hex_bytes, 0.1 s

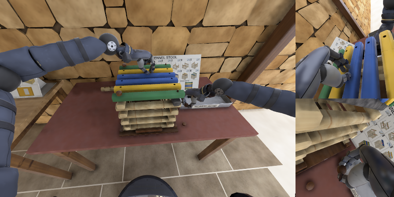R 239 452 403, 0 100 0, -57 0 82, 15, tips 15 30 124, 24 61 126, 6 59 125, -10 43 56, -22 42 51. L 8 263 468, 30 94 17, -81 35 -47, 6, tips 15 -36 123, 24 -58 125, 6 -57 126, -9 -40 66, -22 -39 60. Base. Head -1 45. Camera 569, 0 71 71, 100 0 0

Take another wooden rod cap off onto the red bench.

8087FD922800800800FFF8007E780D80180C80D80080D800800800800800800800800800800800800800D138077F3808800800800800800800800800800800800800800800800800800
